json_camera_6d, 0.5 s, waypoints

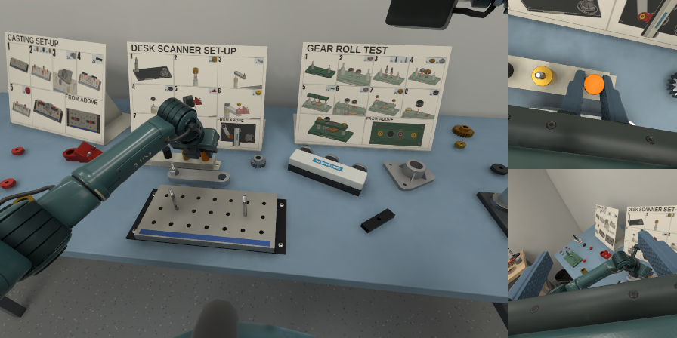R 43 -174 201, -79 -36 50, 61 -34 71, 110. L -138 -46 693, 7 28 96, 99 10 -10, 21. Base. Camera 480, 0 -74 -67
{"right": {"position": [0.043, -0.174, 0.201], "rotation": [0.086, -0.867, -0.491, 0.613, -0.343, 0.712], "gripper": 0.110}, "left": {"position": [-0.138, -0.046, 0.693], "rotation": [0.125, -0.955, 0.269, 0.990, 0.102, -0.099], "gripper": 0.021}, "base": [0.000, 0.000, 0.000]}

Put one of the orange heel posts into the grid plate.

{"right": {"position": [0.044, -0.174, 0.201], "rotation": [0.086, -0.867, -0.491, 0.613, -0.343, 0.712], "gripper": 0.110}, "left": {"position": [-0.109, -0.091, 0.637], "rotation": [0.098, -0.958, 0.270, 0.994, 0.081, -0.074], "gripper": 0.000}, "base": [0.000, 0.000, 0.000]}
